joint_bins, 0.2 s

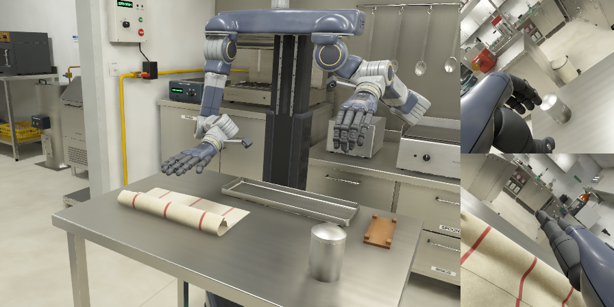R joints 3 13 -47 90 -39 -54 55, 535 10 63, 47 2 -88, 88 5 47, 32, tips 57 103 74, 27 145 96, 5 155 101, -18 145 97, -40 123 85. L joints 106 60 -83 121 58 -54 10, 438 379 225, 34 0 -94, -94 0 -34, 49, tips 15 -14 124, 21 -79 125, 4 -79 126, -12 -80 122, -28 -81 109. Torso joints 651. Base. Camera 1314 612 448, -82 -51 -28, -53 85 3

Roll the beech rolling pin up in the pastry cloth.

129 122 128 119 118 139 137 84 129 128 128 128 128 128 128 129 127 128 128 128 128 128 128 128 128 128 128 128 128 128 131 128 128 128 128 128 128 128 128 128 128 128 128 128 128 128 128 128 128 128
